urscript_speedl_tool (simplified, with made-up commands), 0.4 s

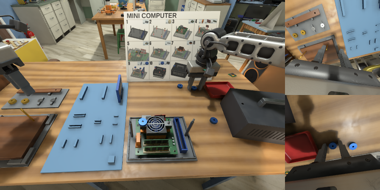R 237 359 415, 0 100 0, -100 0 -2, 37. L -334 222 257, 0 100 -1, 87 0 -49, 44. Base. Head -6 45. Camera 369, 0 70 71, 100 0 0

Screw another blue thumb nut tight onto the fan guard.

right: speedl(in_tool([0.001, 0.000, 0.001, 0.00, 0.00, 0.00]), a=5)
right: rq_move(254)
left: speedl(in_tool([0.000, 0.000, 0.000, 0.00, 0.00, 0.00]), a=5)
left: rq_move(154)
set_base([0.000, 0.000, 0.000])
set_head([0.00, 0.00])
